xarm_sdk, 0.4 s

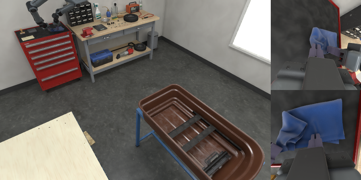R 521 48 989, 29 -8 -95, -26 -96 0, 4. L 554 154 1023, 41 -64 -65, -43 -77 47, 4. Base. Camera -1779 1496 2049, 40 -62 -68, -84 -55 0
right.set_servo_cartesian([521.1, 48.4, 988.9, 179.9, -17.6, -15.3])
right.set_gripper_position(35)
left.set_servo_cartesian([554.1, 154.2, 1022.8, 144.0, -36.2, -6.3])
left.set_gripper_position(39)
base.move(0.0, 0.0, 0.0)

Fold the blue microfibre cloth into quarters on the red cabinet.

right.set_servo_cartesian([520.5, 46.9, 981.9, 179.6, -17.3, -15.1])
right.set_gripper_position(0)
left.set_servo_cartesian([552.1, 150.6, 1020.8, 146.9, -37.2, -7.6])
left.set_gripper_position(0)
base.move(0.0, 0.1, 0.0)
